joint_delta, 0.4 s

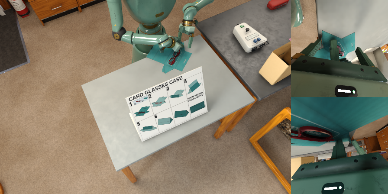R joints 21 14 -49 97 75 -74 -31, 341 71 16, -5 73 -68, -100 -7 -1, 0. L joints 27 40 -67 127 38 -81 8, 350 80 44, 41 -34 -84, 91 6 42, 110. Torso joints 324. Base. Camera 1178 -553 1201, -45 17 -88, 45 89 -6

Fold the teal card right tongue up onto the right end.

R500497497490493499500502 L508496503488506507492500 B500500500
